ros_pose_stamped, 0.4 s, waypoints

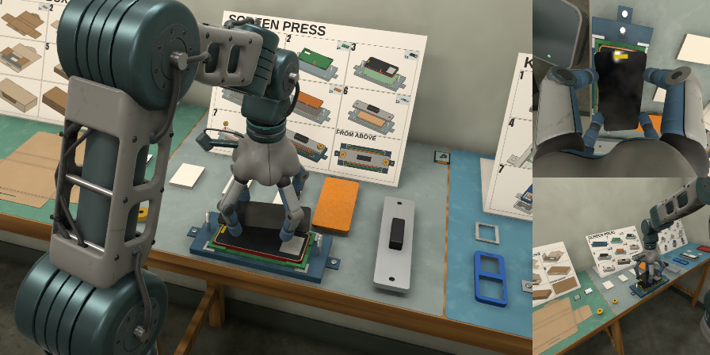R 582 89 69, 0 0 -100, 94 -33 0, 98, tips 0 -58 157, 59 0 158, 0 59 158, -57 0 157. Camera 21 -275 647, 67 43 -60, 55 -83 2
pose: {position: {x: 0.5820, y: 0.0887, z: 0.0693}, orientation: {x: 0.815, y: 0.580, z: 0.001, w: 0.001}}
gripper: {position: 0.0981}
thumb: {thumb_x: 0.0000, thumb_y: -0.0580, thumb_z: 0.1568}
index: {index_x: 0.0587, index_y: 0.0000, index_z: 0.1576}
middle: {middle_x: 0.0000, middle_y: 0.0591, middle_z: 0.1575}
ring: {ring_x: -0.0572, ring_y: 0.0000, ring_z: 0.1572}

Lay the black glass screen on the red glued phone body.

pose: {position: {x: 0.5703, y: 0.0853, z: 0.0580}, orientation: {x: 0.853, y: 0.522, z: -0.003, w: 0.000}}
gripper: {position: 0.0836}
thumb: {thumb_x: 0.0000, thumb_y: -0.0464, thumb_z: 0.1555}
index: {index_x: 0.0368, index_y: 0.0010, index_z: 0.1546}
middle: {middle_x: 0.0050, middle_y: 0.0381, middle_z: 0.1545}
ring: {ring_x: -0.0392, ring_y: 0.0010, ring_z: 0.1552}
